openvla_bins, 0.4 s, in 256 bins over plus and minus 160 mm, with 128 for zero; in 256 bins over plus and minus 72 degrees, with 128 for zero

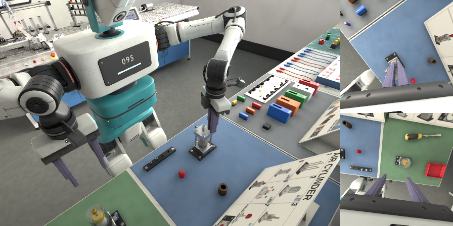R -224 163 530, 7 76 65, -76 46 -46, 71. L 167 61 761, 7 76 65, 29 60 -74, 9. Base. Camera 684, -7 -76 -65

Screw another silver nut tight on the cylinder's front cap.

128 128 128 128 128 128 142 128 128 128 134 195 185 0 128 128 128
